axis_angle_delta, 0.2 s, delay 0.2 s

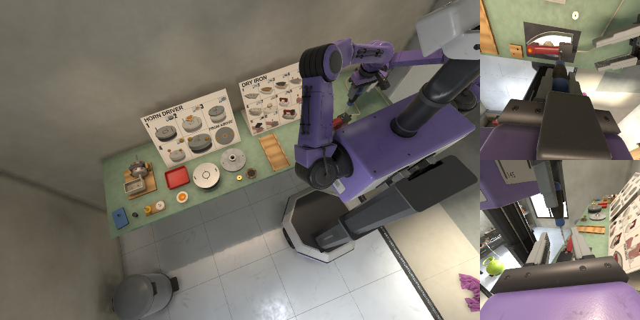R 371 -240 241, -39 92 -6, 92 39 0, 43. L 335 -155 292, 1 1 -100, -12 -99 -1, 29. Base. Camera -103 511 1108, 42 -11 -90, -42 -90 -9

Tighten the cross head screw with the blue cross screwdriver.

right position: 0.0 0.0 0.0
left position: 0.1 0.0 -1.0; rotation: -0.03 0.04 -1.00 4.1; gripper: 2.3
base: 0.0 0.0 0.0
